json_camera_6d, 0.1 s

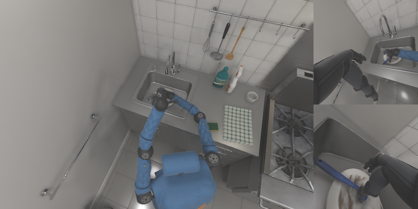R 41 -90 1598, -6 28 96, -59 -78 19, 62, tips 17 8 124, 27 87 125, 6 86 125, -16 86 121. L 4 1 1040, 3 48 88, 39 80 -45, 96, tips 17 13 122, 29 -106 123, 6 -107 125, -18 -107 121. Camera 1491, -4 -48 -88
{"right": {"position": [0.041, -0.090, 1.598], "rotation": [-0.803, 0.558, -0.211, -0.593, -0.783, 0.188], "gripper": 0.062, "thumb": [0.017, 0.008, 0.124], "index": [0.027, 0.087, 0.125], "middle": [0.006, 0.086, 0.125], "ring": [-0.016, 0.086, 0.121]}, "left": {"position": [0.004, 0.001, 1.040], "rotation": [0.918, -0.361, 0.161, 0.394, 0.800, -0.452], "gripper": 0.096, "thumb": [0.017, 0.013, 0.122], "index": [0.029, -0.106, 0.123], "middle": [0.006, -0.107, 0.125], "ring": [-0.018, -0.107, 0.121]}}

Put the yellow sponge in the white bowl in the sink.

{"right": {"position": [0.046, -0.109, 1.550], "rotation": [-0.806, 0.554, -0.211, -0.590, -0.784, 0.194], "gripper": 0.080, "thumb": [0.017, -0.001, 0.124], "index": [0.028, 0.094, 0.125], "middle": [0.006, 0.095, 0.125], "ring": [-0.017, 0.095, 0.121]}, "left": {"position": [0.004, 0.001, 1.040], "rotation": [0.918, -0.362, 0.160, 0.394, 0.801, -0.451], "gripper": 0.096, "thumb": [0.017, 0.013, 0.122], "index": [0.029, -0.106, 0.123], "middle": [0.006, -0.107, 0.125], "ring": [-0.018, -0.107, 0.121]}}
